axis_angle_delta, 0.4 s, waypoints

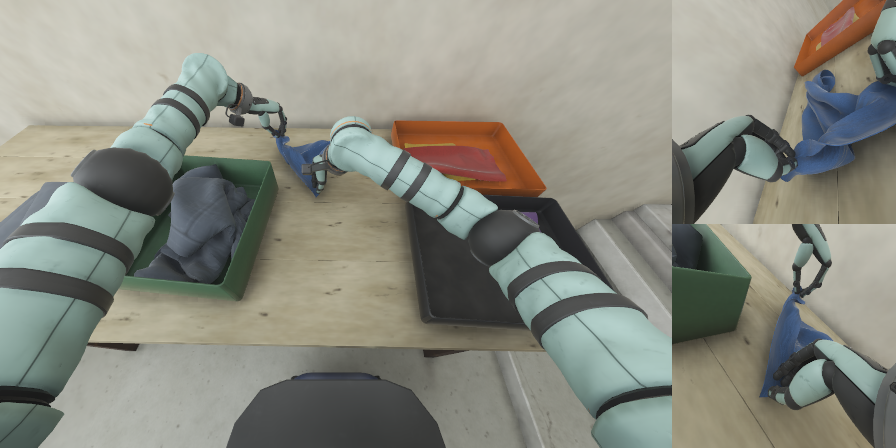R 619 47 816, -13 20 -97, 95 29 -7, 9, tips 13 29 104, 18 50 106, 3 51 106. L 771 159 867, 9 -11 -99, -64 76 -14, 0, tips 14 -35 103, 17 -47 105, 3 -47 104. Base. Head 0 40. Camera 214 1 1238, 56 0 -83, 0 -100 0

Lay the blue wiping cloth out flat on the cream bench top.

right position: -1.6 -2.1 -0.1; rotation: -0.55 -0.05 0.83 1.6; thumb: 0.0 0.0 0.0; index: 0.1 0.0 0.0; middle: 0.1 0.0 0.0
left position: 0.0 0.0 0.0; thumb: 0.0 -0.7 -0.3; index: 0.0 0.6 -0.3; middle: 0.0 0.1 0.0
